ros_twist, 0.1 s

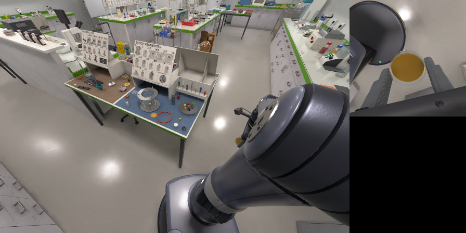R 258 -205 257, 0 0 -100, 76 -66 0, 53. Base. Head -6 49. Camera 17 144 751, 65 -7 -75, -11 -99 0

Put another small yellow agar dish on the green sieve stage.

twist: {linear: {x: 0.000, y: 0.008, z: 0.002}, angular: {x: 0.00, y: 0.00, z: 0.00}}
gripper: {position: 0.049}
cmd_vel: {linear: {x: 0.014, y: 0.256}, angular: {z: -0.59}}
head: {pan: 0.00, tilt: 0.00}
